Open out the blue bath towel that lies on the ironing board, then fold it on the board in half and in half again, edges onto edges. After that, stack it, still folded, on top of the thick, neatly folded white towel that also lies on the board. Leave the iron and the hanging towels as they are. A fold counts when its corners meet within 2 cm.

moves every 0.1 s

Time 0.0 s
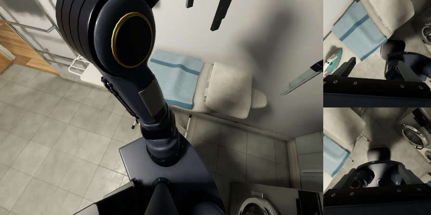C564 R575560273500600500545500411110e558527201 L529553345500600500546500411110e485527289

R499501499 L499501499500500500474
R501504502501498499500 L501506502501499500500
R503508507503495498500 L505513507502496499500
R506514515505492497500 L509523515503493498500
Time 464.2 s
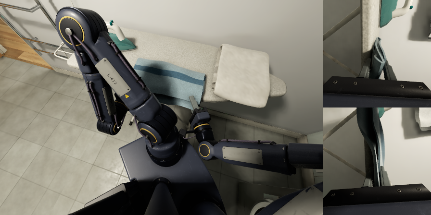C564 R534627323481507598502400508014e593564249 L471624345533508594503400508030e452553330

hold
L500501499500500500497
hold
L500502499
L500502499500500500497
hold
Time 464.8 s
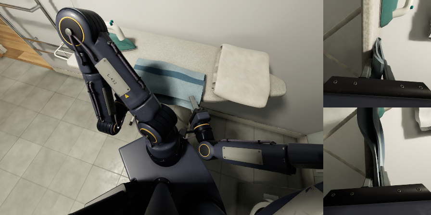C564 R534627323481507598502400508014e593564249 L471625345533509594503400508024e452554330

L501502499500500500497
hold
L500502499500500500497
L500503499
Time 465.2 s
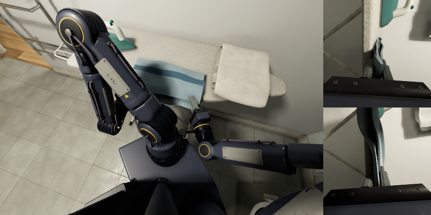C564 R534627324481507598502400508014e593564249 L471625345533509594503400508019e451554330

L500503499501500500497
L500503499
L500502499500500500497
L500502499
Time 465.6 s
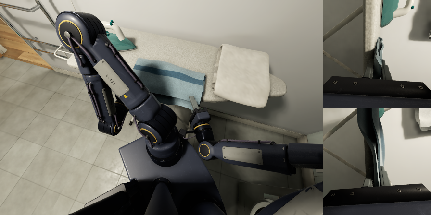C564 R534627323481507598502400508014e593564249 L471626345533508594503400508015e450556331

L500502498500500500497
L500503499
L500502499500500500497
hold
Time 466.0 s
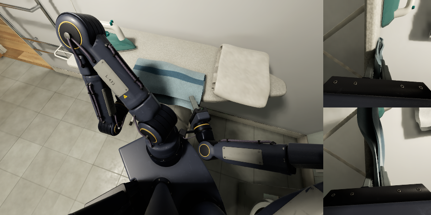C564 R534627324481507598502400508014e593564249 L471626345533508594502400507014e449557331

L500501499500500500497
L500501499
L500501499500500500497
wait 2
Re495494500
Re481483502
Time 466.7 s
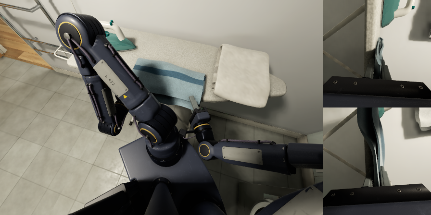C564 R534627323481507598502400508014e592564249 L471627345533508594502400507013e449557331

Re468475504
R500501499e462474504
Re461477503
Re459479503
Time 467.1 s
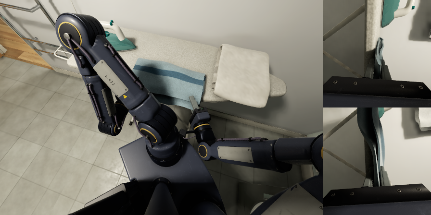C564 R534627323481507598502400508014e577554251 L471627345533508594502400507013e449557331

Re459482502
Re458485502
Re457487501
Re456490501
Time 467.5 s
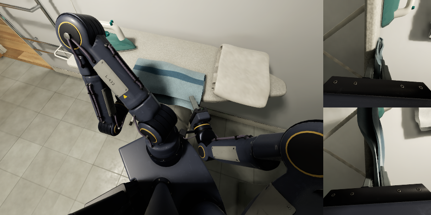C564 R534627323481507598502400508014e560548253 L471627345533508594502400507013e449557331

Re456493501
R500500499499500500500e461494498 L500499499499500501500
R500496500498500501500e478491491 L500494501498500501500
R501490501497500501500 L501487502496500501500
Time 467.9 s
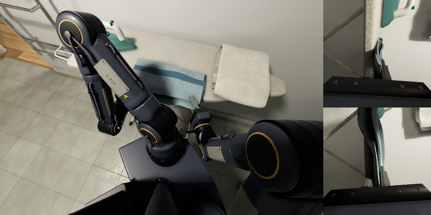C564 R534626324480508598503400509014e545545252 L471625345533509594503400509013e452554330

R502484504496500501500 L503480504494500502500
R502479505495500502497 L503474506493501503500
R502477505494500502500 L503472507492501503497
R501475505493500502500 L502471506492500503500
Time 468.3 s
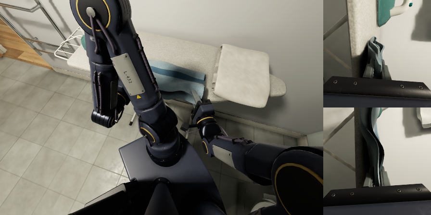C564 R535619325480514597505401515014e547537240 L472617347534518592506402517013e477535319

R502474505493500502500 L504469507492500503500e580469433
R503473505493500502500 L506467509492501503500
R505471505493501502500 L509466512493502503500
R507469506493502503500 L513465515494503502500
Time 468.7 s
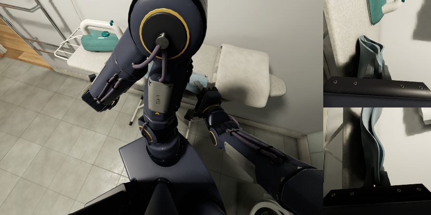C564 R536606329480525595509404527013e550530225 L474601352534532588511405530013e507526292

R509467506494504503500 L517465516495505502500e542507463
R511467506495505502500 L519465517495505502500e532508473
R511467506495505502500 L519465518495505502500e519507471
R513467506495506502500 L520464518495506502500e509506473
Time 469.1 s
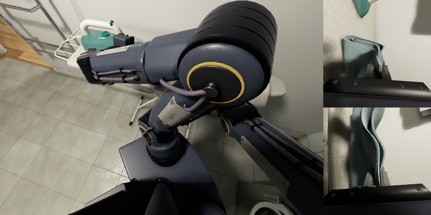C564 R540592332485532593514407534013e554528213 L482586360539541583517409537013e520529277

R513467505495506502500 L521466518495507502500e505505484
R513467505495506502500 L526471519496508502500e502502493
R515470504495506502500 L532478519497511502500e498500498
R516475502496508502500 L537484519498513501500e493498501
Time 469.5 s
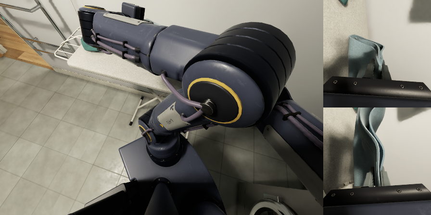C564 R545579334491538592519410539013e558527207 L491574368546547576524412540013e521530273

R516482500497510502500 L540489518498514501500e489497503
R514486499498512502500 L541492517499514501500e487495505
R515489498498514502500 L541493517499515501500e486495508
R515491497499515502500 L541492518499515501500e484495512
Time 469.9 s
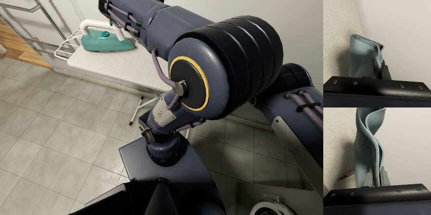C564 R553571334507543590529413539013e550526205 L511569377561550561535414536013e516528275

R516492497499515502500 L540493518499514501500e483495515
R516492496499514502500 L540493517499514502500e482495518
R517492496499514502500 L540492517499515502500e481495522
R517493495498515502500 L541492517499515501500e479496526
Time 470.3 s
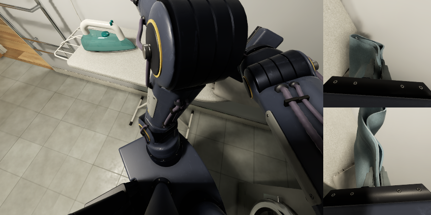C564 R560567333522544587538414534013e541526205 L527565384570553547544415531013e508526283

R516493495498515501500 L540493516499514501500e477498529
R517494495499515501500 L542494514500515501500e476500531
R517494495499514502500 L542495510500515501500
R517495494499515502500 L545497506500514500500
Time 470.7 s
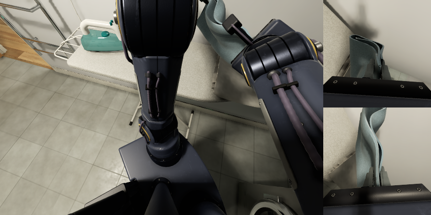C564 R568564331541547578548416526013e535527208 L548562391578556528552417520013e498526296

R518496494499515501500 L546500501500513499500
R517498494500514500500 L545501498500513499497
R517498493500515500500 L545501497501513499500
R516499493500515499500 L544500497501513498500
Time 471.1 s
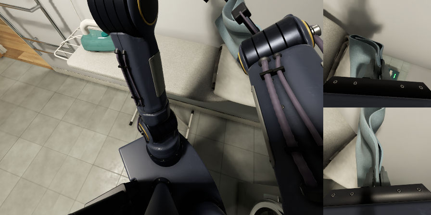C564 R575562329556548567553417516013e530528212 L567562391583555512554417510013e484531314

R517500493500515499500 L545501496501514498500
R518501493501514499500 L546502497501513499500
R518501492501514499500 L547503496501513499500
R517501492500515499500 L546502495500513499500
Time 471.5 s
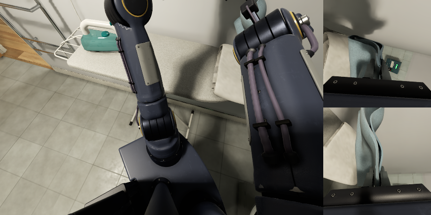C564 R583562326570547554554416504013e525530218 L587562390584553495553415499013e483544338

R517502492500515499500 L545503495500513499500
R517503492500514499500 L545504493501512500500
R518503491501514499500e500505517 L544505491501510500500
R522504490501513500500 L541506488501509500500
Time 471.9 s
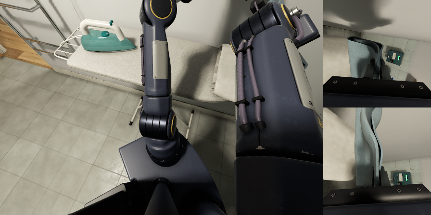C564 R590563323580547537553415492013e523533225 L607564387582553480552415490013e501555351

R525506490501511500500 L535506488501507500500
R523507490501509500500 L530505489501506500500
R518506491500507500500 L523504492500504500500
R513505493500505501500 L517503494500503500500
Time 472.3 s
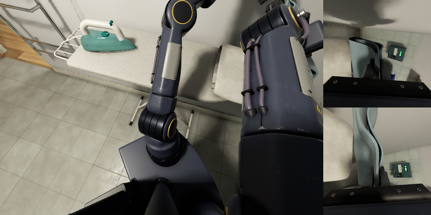C564 R599566320584547527552416485013e524535230 L619566384580554473552416485013e515561353

R510504495 L512502494
R504502497501502500500 L505501496501501499500
hold
hold
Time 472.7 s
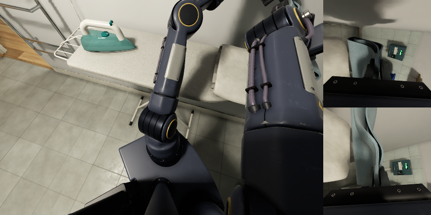C564 R603567319585547523552416483013e525535231 L624567382579554471551416483013e519562353

R500500498
hold
hold
R500500498 L499499498
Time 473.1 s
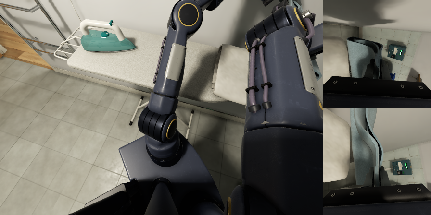C564 R603567319585547523552416483013e525535231 L624567382579554471551416483013e519562353

R500500497 L499499497
hold
R499500498
hold
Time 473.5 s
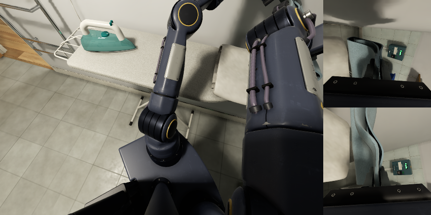C564 R603567318585547524552416483013e525535231 L623566382579554471551416483013e519562353

hold
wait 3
R500500498500500500500e505499499
Re510497498
Re512496497
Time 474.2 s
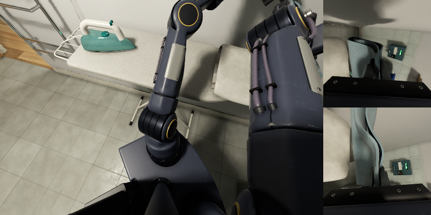C564 R603566318585547523552416483013e527534230 L623566382579554471551416483013e519562353

R498502499 L499502499
R497507499 L497507499
R495512500 L495512500
R494517500 L493516500
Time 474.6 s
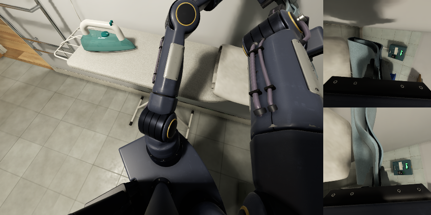C564 R602569319585548524552416483013e528534230 L623569383579554472551416483013e516562354

R492519501500500499500 L492518500
R490519501 L489518501500500499500
R486516502500500498500e495504505 L486516503499501498500e481506507
R484514503499500497500e497503505 L484513504499501496500e479507508
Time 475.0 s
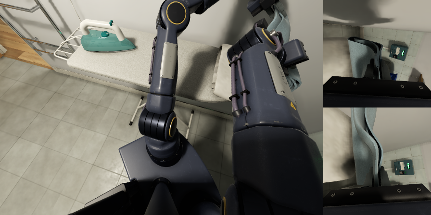C564 R598577320586546523550415484013e525535232 L618577384580552471550415484013e509563356

R483512504499500496500e498504506 L483512504499500495500e477506506
R483512504499500496500e498504506 L482511504499500495500
R483512503499500496500e498504507 L482512504499500495500
R483513503499501495500e499504508 L483513504499500495500
